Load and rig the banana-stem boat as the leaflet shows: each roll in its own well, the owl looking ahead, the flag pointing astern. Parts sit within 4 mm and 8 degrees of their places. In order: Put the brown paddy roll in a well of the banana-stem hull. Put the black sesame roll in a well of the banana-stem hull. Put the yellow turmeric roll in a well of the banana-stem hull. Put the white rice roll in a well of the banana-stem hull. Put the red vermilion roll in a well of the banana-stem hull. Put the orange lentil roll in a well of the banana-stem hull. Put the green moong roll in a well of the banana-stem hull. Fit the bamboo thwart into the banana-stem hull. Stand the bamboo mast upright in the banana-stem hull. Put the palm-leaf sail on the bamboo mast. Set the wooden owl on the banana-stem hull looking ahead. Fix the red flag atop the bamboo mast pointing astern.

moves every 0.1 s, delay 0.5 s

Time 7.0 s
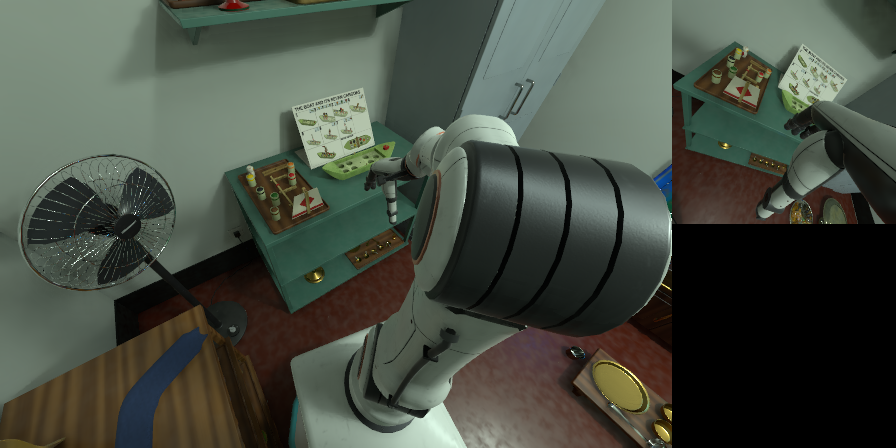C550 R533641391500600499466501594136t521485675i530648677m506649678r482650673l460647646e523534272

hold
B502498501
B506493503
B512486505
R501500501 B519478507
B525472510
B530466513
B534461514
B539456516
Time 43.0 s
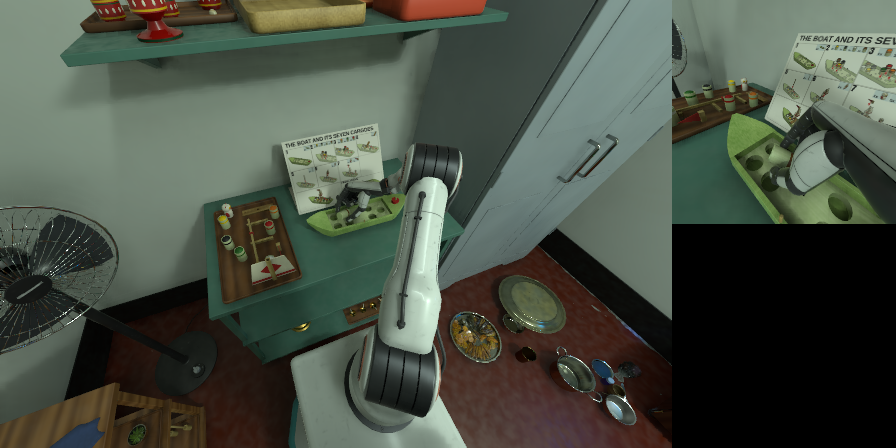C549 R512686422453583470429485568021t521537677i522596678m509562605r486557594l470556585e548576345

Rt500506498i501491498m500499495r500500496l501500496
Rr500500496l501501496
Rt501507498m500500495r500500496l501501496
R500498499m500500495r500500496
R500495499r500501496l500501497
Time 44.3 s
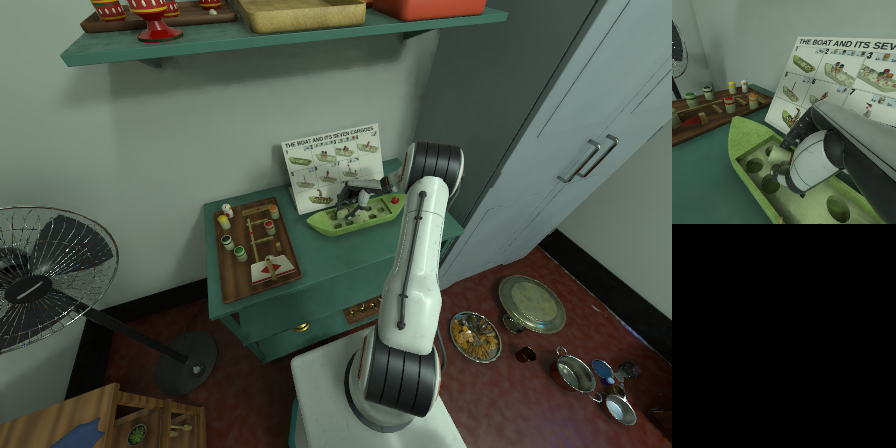C549 R512684422453583470429485568014t522541676i522591678m510562594r486558584l470558576e548574344

R500486499
R500491499
hold
hold
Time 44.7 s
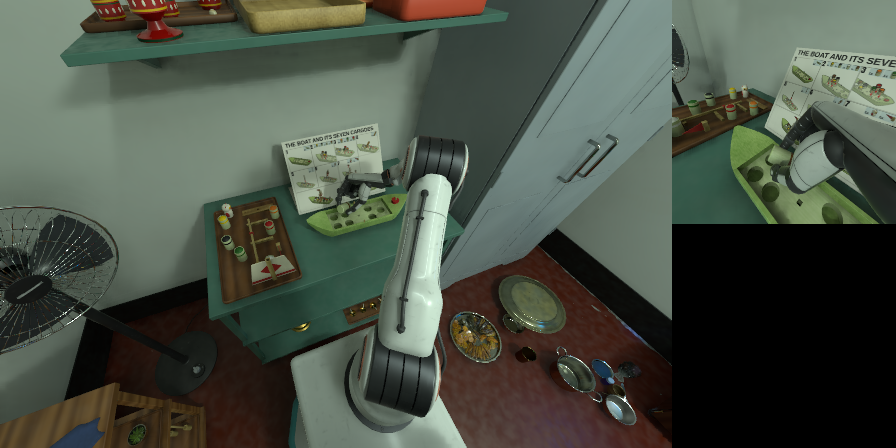C549 R512675422453583470429485569015t522541676i522591678m510563590r486559581l469559573e547569340

hold
R501497499501500497500
R503496498503500493500
R504495497504499491500
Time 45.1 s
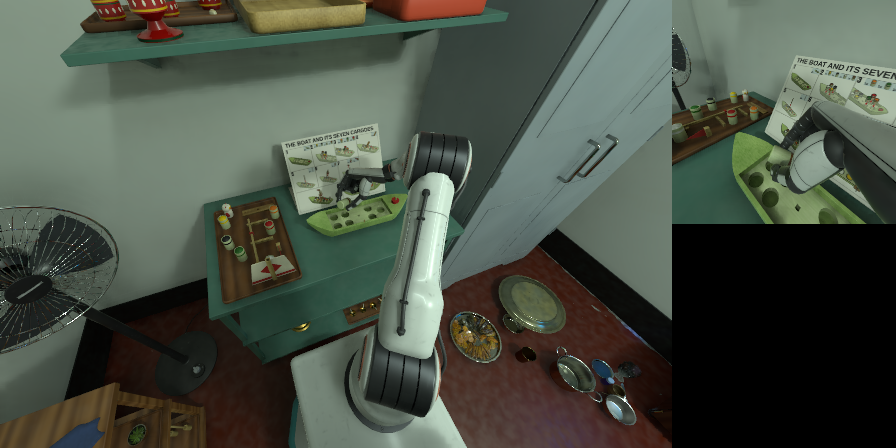C549 R512670422453583470429485569016t522541676i522591678m509565589r485560580l469560573e547567339

R504496497504498489500
R505495497505498487500
R506493497506498486500
R507494496506498485500
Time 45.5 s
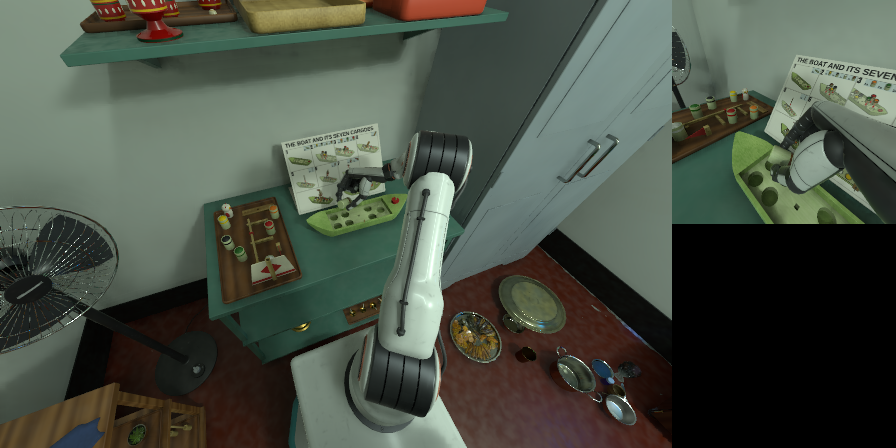C549 R513670422457586471428487568016t522541676i522591678m509565589r485560580l469560573e546565338

R507496495506498485500
R507496496506498485500
R507496496507498486500
R506496496507498486500
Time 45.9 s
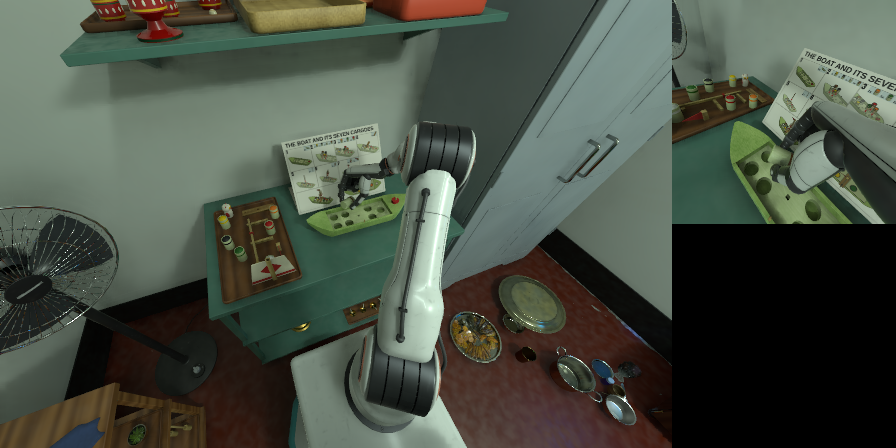C549 R516668421474594477425495566016t522541676i522591678m509565589r485560580l469560573e542558332

R507497495507498485500
R507497495507497486500
R508498495507497486500
R508498494508497486500
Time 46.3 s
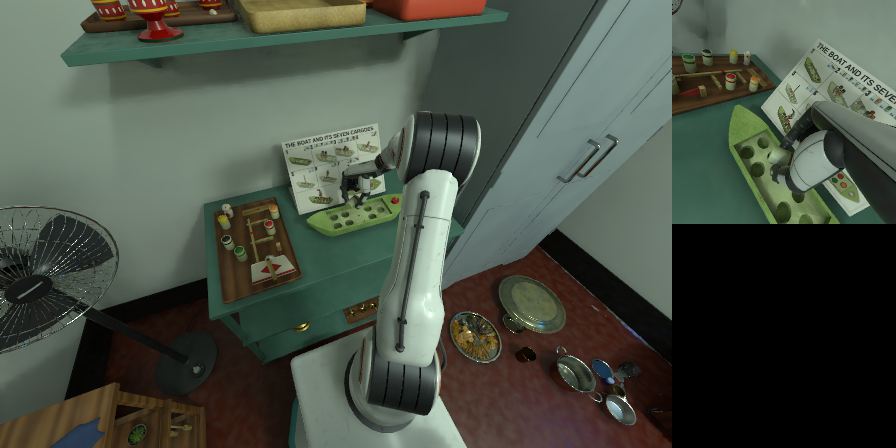C549 R520668420492598484423505564016t522541676i522591678m509565589r485560580l469560573e539553327

R508498494508497487500
R509498494508497487500
R509499494508497487500
R510499494509496487500
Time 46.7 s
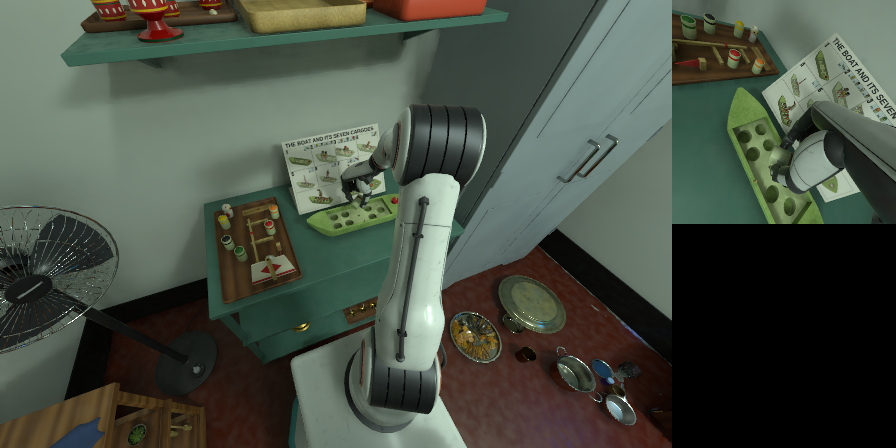C549 R524667419513599494423514563016t522541676i522591678m509565589r485560580l469560573e535547319

R510500494509496487500
R511500494509496488500
R511501494510495488500
R513501494510495488500
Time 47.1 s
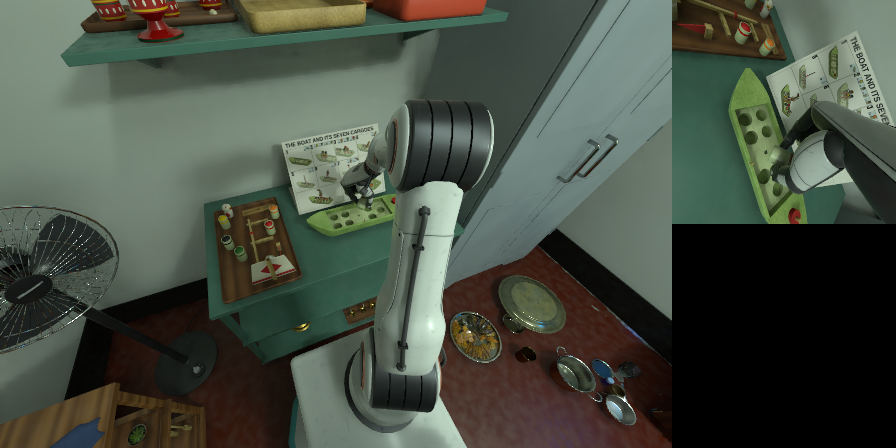C549 R529667418535593509424522562016t522541676i522591678m509565589r485560580l469560573e531541311

R514502494510495489500
R515503495510494490500
R517503494511494490500
R519504494511494491500
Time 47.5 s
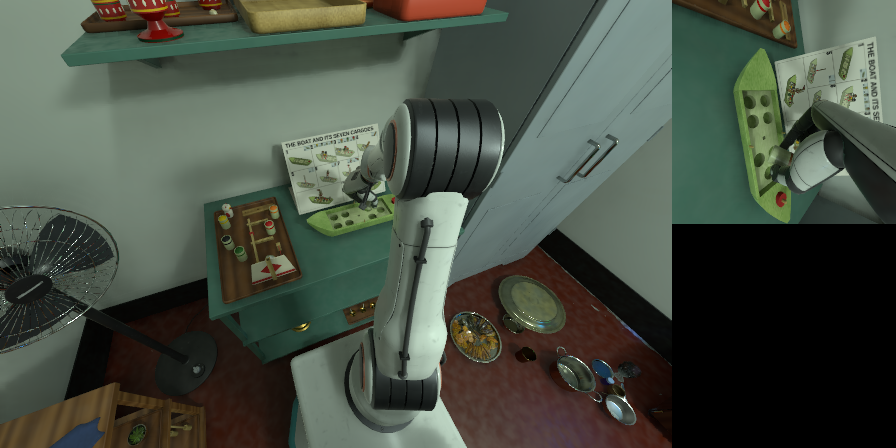C549 R534667416550583524425527560016t522541676i522591678m509565589r485560580l469560573e530538304

R520505493511494492500
R521507493512493493500
R522508493513493493500
R524509492513493495500
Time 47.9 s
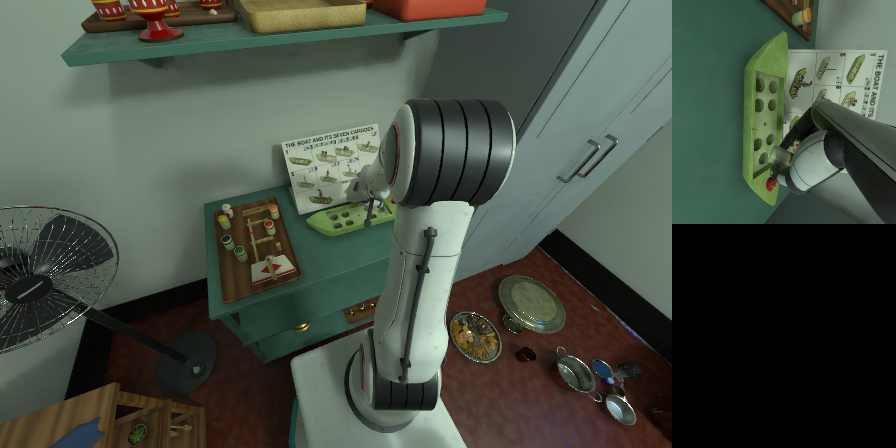C549 R540667415558572538425530559016t522541676i522591678m509565589r485560580l469560573e529537302

R525509493513493497500
R526509493513493499500
R527510494514493501500
R528511494514493503500
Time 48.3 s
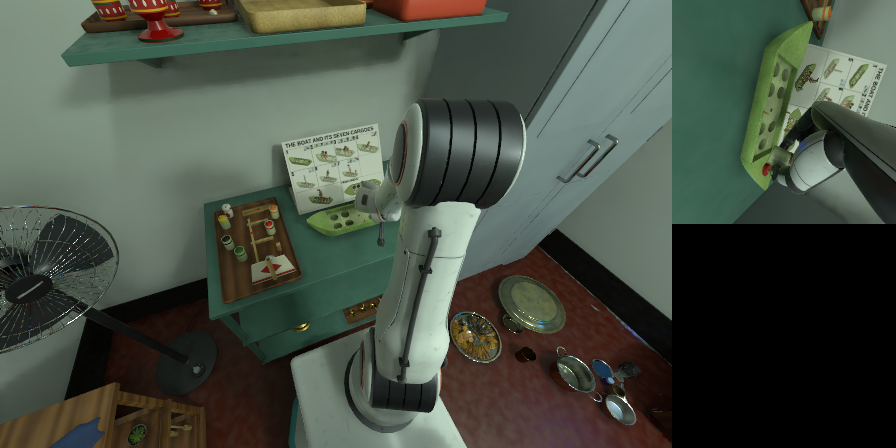C549 R550670413561555558422527556016t522541676i522591678m509565589r485560580l469560573e532538302

R527512494513493504500
R525511495513493504500
R522512495512494504500
R514515497508497503500
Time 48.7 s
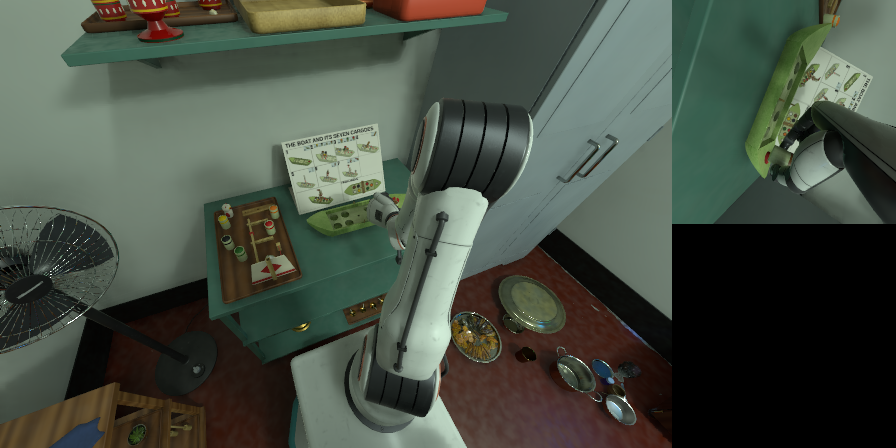C549 R560673411554541574416517551016t522541676i522591678m509565589r485560580l469560573e542542311

R507518499503499501500
R503518500
R501517500
R500514500
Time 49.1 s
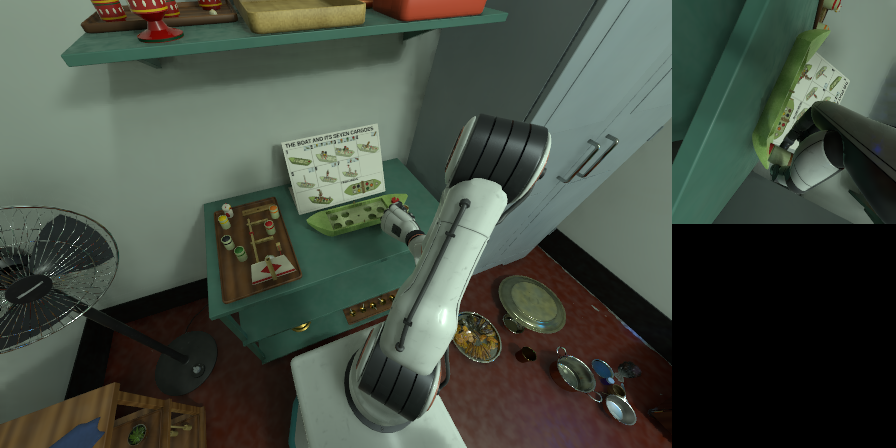C549 R568677409543531585411504545016t522541676i522591678m509564589r485560580l469560573e555550318

R500510500
R500506500
hold
hold
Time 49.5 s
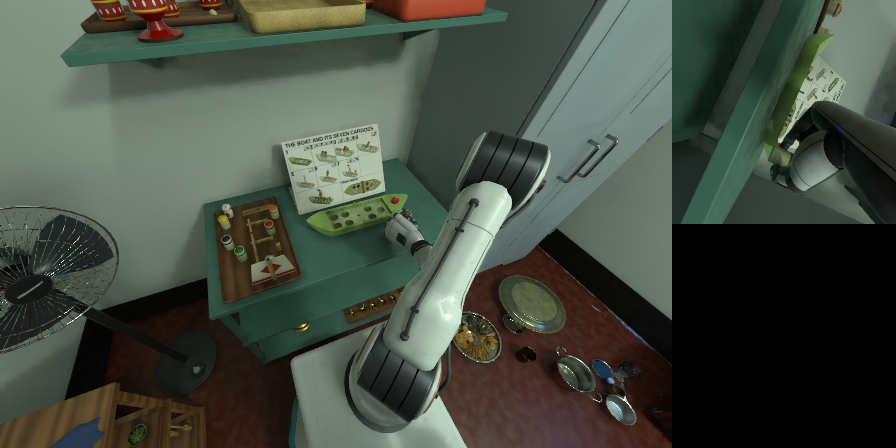C549 R571686409541528587410500543015t522541676i522591678m509564589r485560580l469560573e565561326

hold
R500501499
R500503499
R500504499
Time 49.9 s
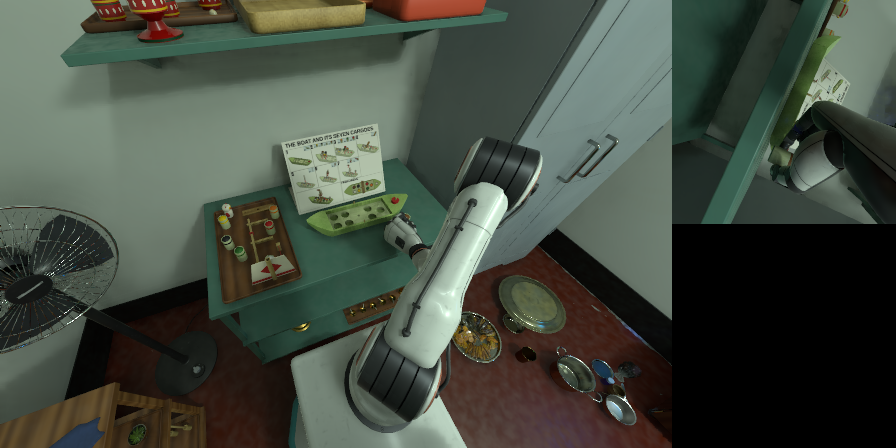C549 R571689409541528587410500543015t522541676i522591678m509564589r485560580l469560573e566564328

R500504499
R500503500
R500503500
R499503499
R499502499
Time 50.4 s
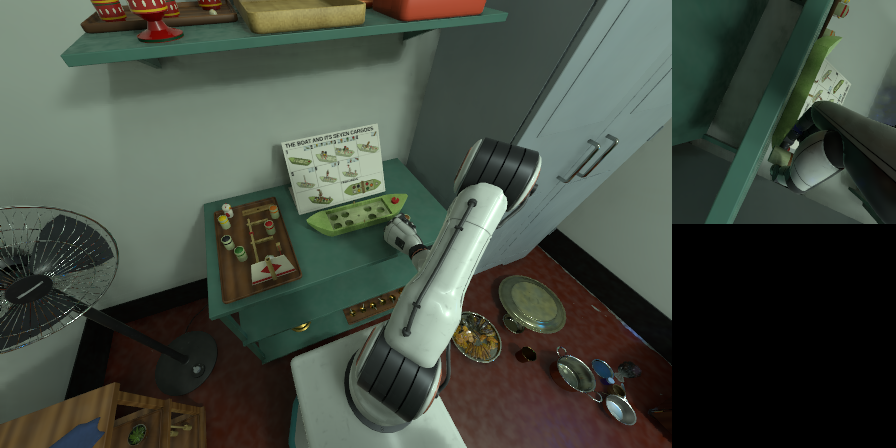C549 R571690409541528587410500543015t522541676i522591678m509564589r485560580l469560573e567565329

R499501499
R500501499
hold
hold
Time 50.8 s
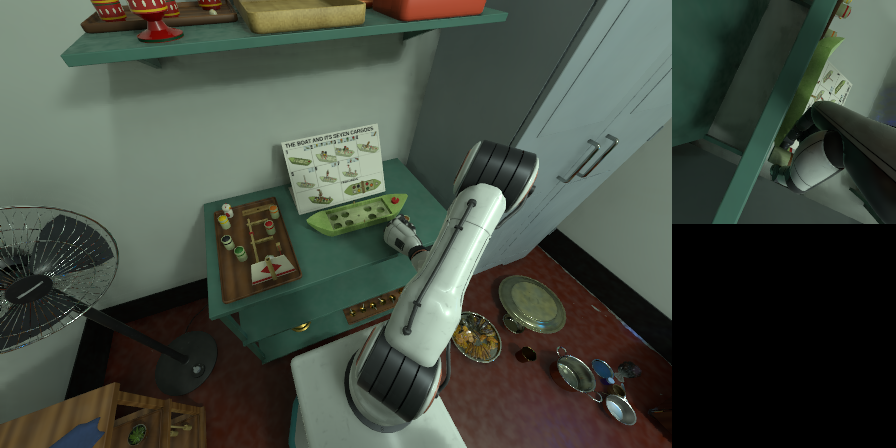C549 R571692409541528587410500543015t522541676i522591678m509564589r485560580l469560573e568567330

hold
Rt500503499i500496499
Rt500499500i500499500
Ri500501500
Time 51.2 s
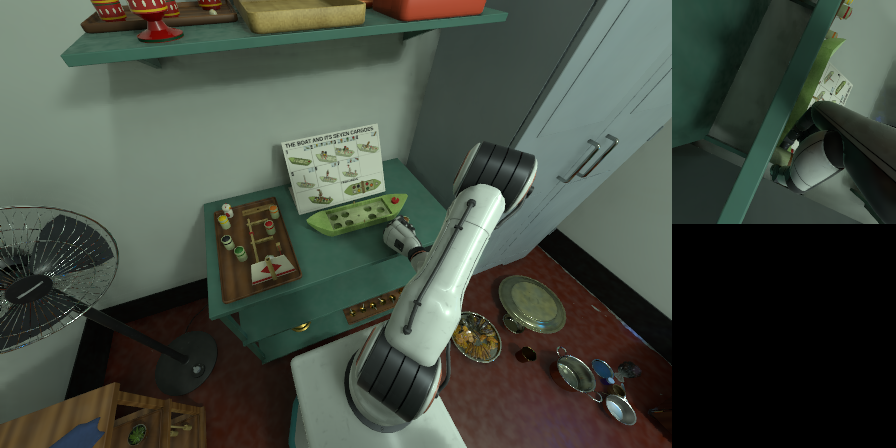C549 R571692409541528587410500543016t522541676i522591678m509564589r485560580l469560573e568568330

Rt500499500i500502500
Rt500498500i500503500
Rt500497500i500503500
Rt500491500i500509500m500498506r500500504l501497503
Rm500500506r500498505l500498504
Rm500497511r501496506l501497508
Rm500499510r500498508l500499505
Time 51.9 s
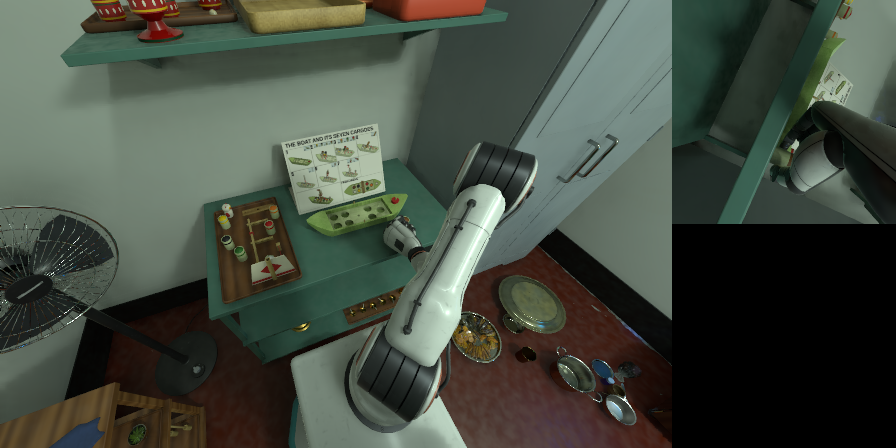C549 R571692409541528587410500543018t522539676i522593678m509564589r485560580l469560573e568568330

Rl501500503
Rm500500503r500501505l501500502
Rm500500503r500500503l501500502
Rr500500503l500500502
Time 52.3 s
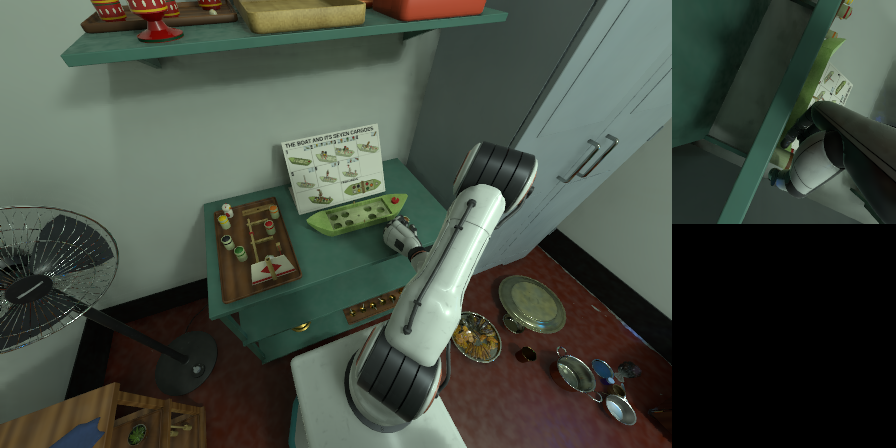C549 R571692409541528587410500543029t522532676i522601678m509563593r486559583l469557575e568567330

Rl500500502
hold
Rl501499502
R499496498
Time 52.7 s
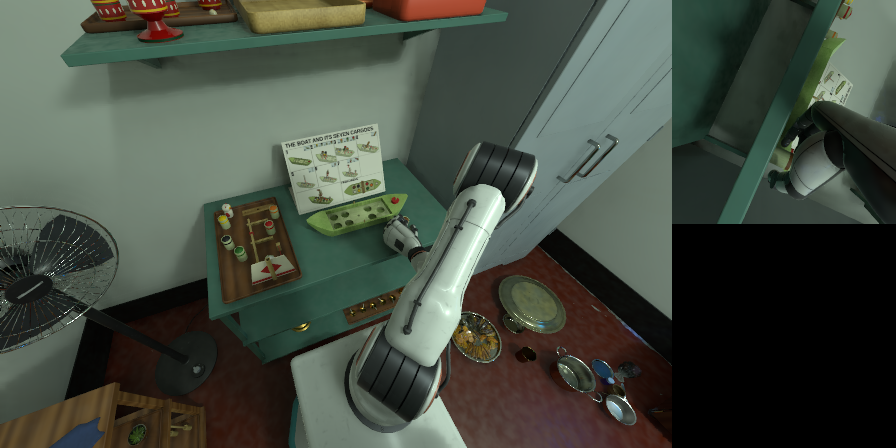C549 R571692409541528587410500543031t522530676i522603678m509562603r486557591l470556581e568567330

R498490496
R497482494
R497477492
R497473492
R497469493
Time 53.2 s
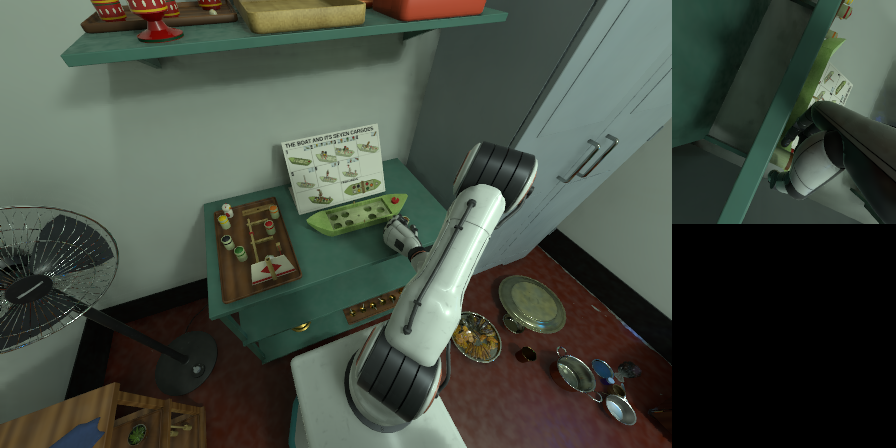C549 R571692409541528587410500543031t522530676i522603678m509562605r486557594l470556584e568568330

R497470495499501499500
R497474496498502497500
R497479499495504494500
R498486502492507492500
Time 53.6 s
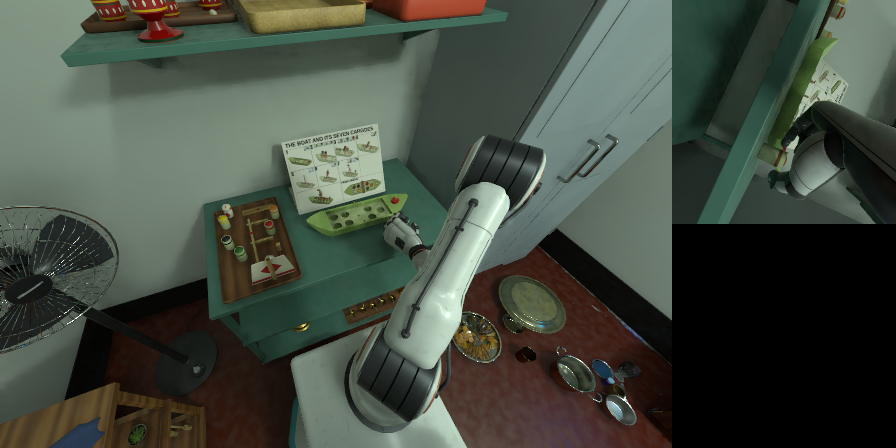C549 R570684406541528587410500543031t522530676i522603678m509562605r486557594l470555585e564559323

R497490503490508490500
R498492503488508490500
R498492503487507492500
R498492504487507493500
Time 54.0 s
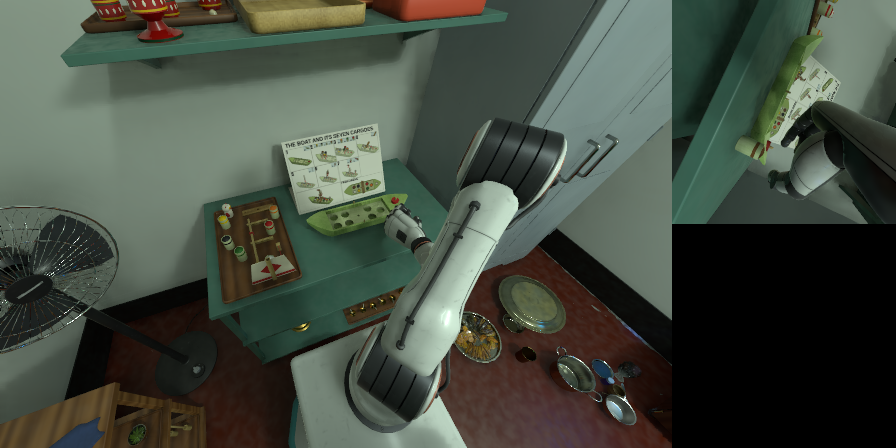C549 R569674405543528586410503544031t522530676i522603678m509562605r486557594l470555585e558550316

R498492504486508495500
R499492504485508497500
R499492504485508499500
R500494504485508502500
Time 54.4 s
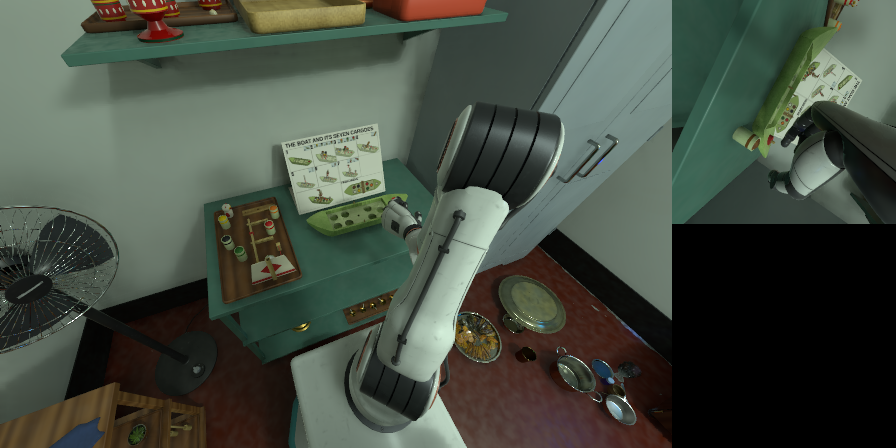C549 R569669405556533576417522552031t522530676i522603678m509562605r486557594l470555585e545541307

R499495504485507504500
R500495504486507506500
R501496503486507508500
R502497504487507509500
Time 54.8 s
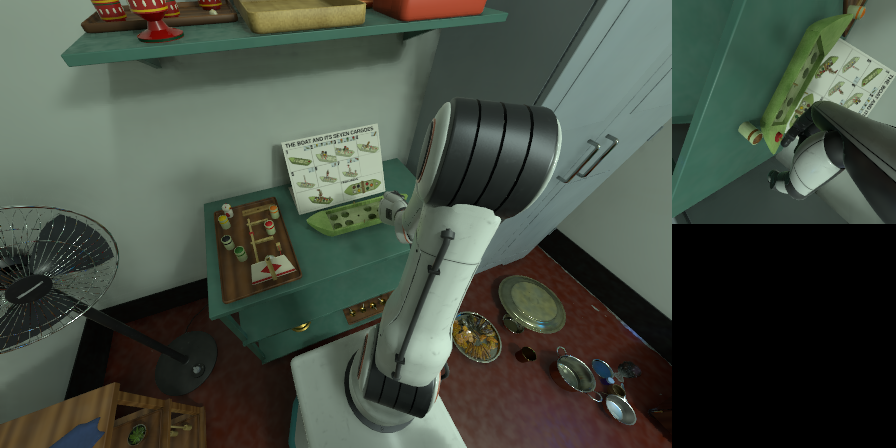C549 R569666407567542562426540554031t522530676i522603678m509562605r486557594l470555585e537537299

R501498504488505511500
R501498504489505512500
R502499503490505513500
R504499503491505514500
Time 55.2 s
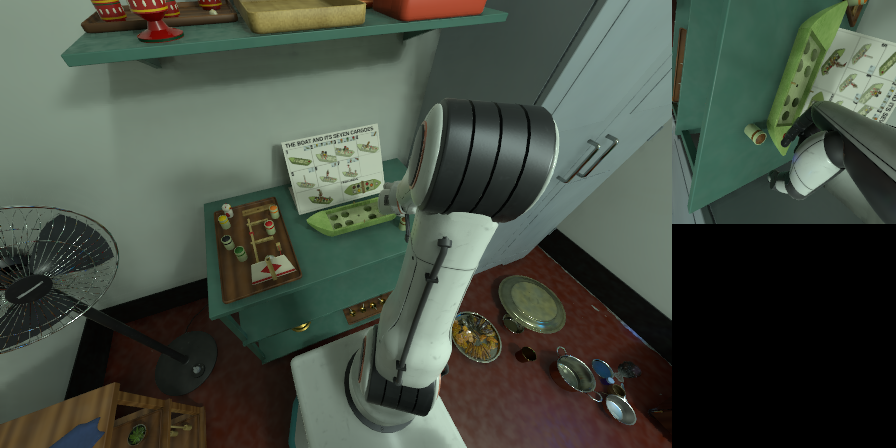C549 R569665408570556544429548552031t522530676i522603678m509562605r486557594l470555585e534536297

R504499503492504514500
R504500503492504514500
R505501502493504515500
R505501502494503516500
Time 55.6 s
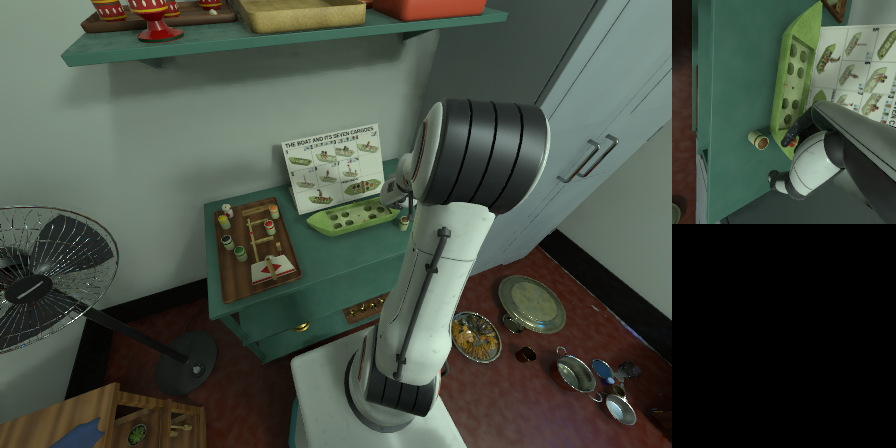C549 R569664409562575524426546549031t522530676i522603678m509562605r486557594l470555585e537538303

R505501501495503516500
R505502501496503516500
R505502501497503515500
R504501501498502514500
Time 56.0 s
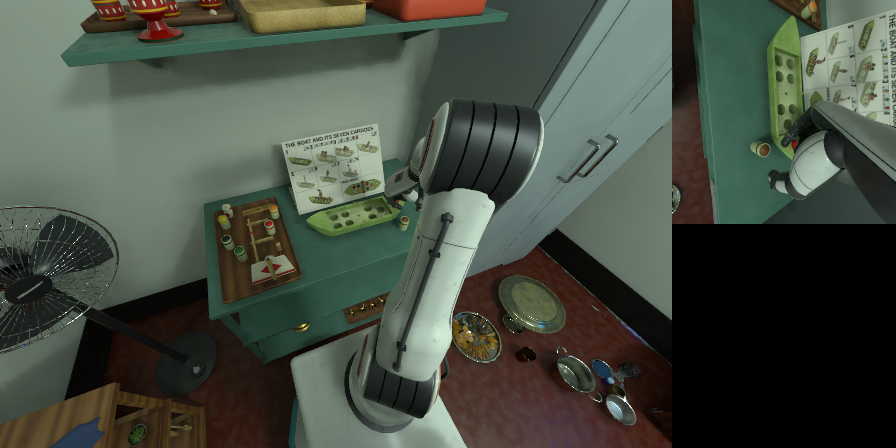C549 R570665410548587512421537548031t522530676i522603678m509562605r486557594l470555585e541541308

R503501500498502512500
R503502500498502510500
R503502500499502509500
R502502499500501508500
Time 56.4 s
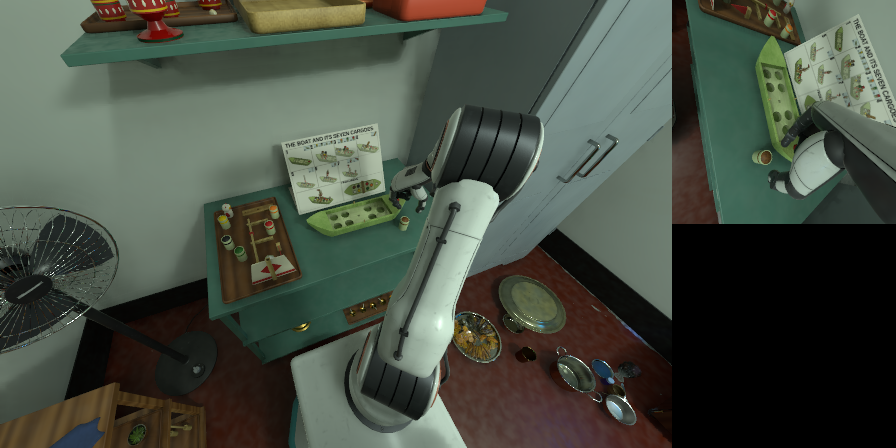C549 R571666410526596503416521549031t522530676i522603678m509562605r486557594l470555585e548546315

R501501499500501505500
hold
hold
R499499499500500500500
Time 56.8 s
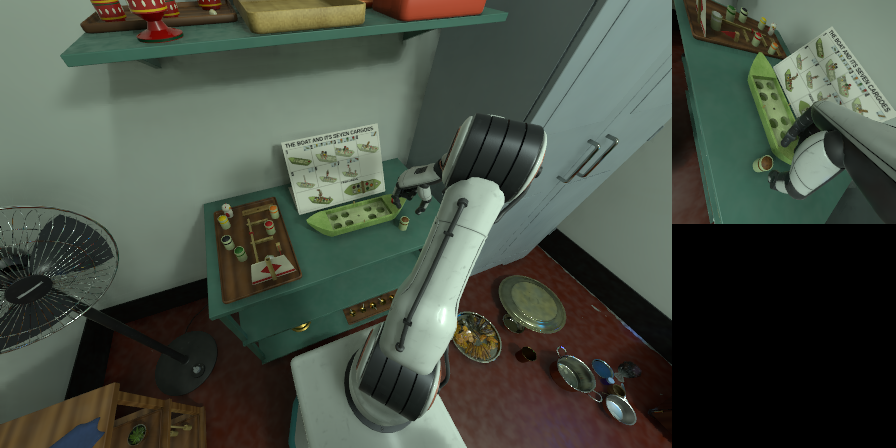C549 R571667411508600500414507551031t522530676i522603678m509562605r486557594l470555585e555551319

hold
hold
hold
hold
